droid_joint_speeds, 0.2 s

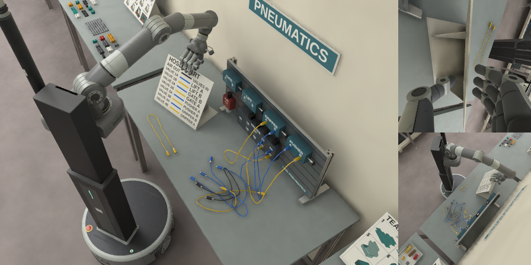R joints 31 61 23 58 -56 116 150, 605 -197 256, -48 16 -86, -82 27 51, 40, tips 0 -33 176, 30 30 178, 0 30 178, -30 31 178. Torso joints 953. Base. Camera -719 -960 1515, 57 31 -76, 46 -89 -2

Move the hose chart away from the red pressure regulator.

[0.03, -0.01, 0.01, 0.14, 0.08, -0.17, 0.12, 0.74, 0.000, 0.000, 0.000, 0.000, 0.000, 0.000, 0.000, 0.000, 0.000, 0.000, 0.000, 0.000, 0.000, 0.000, 0.000, 0.00]
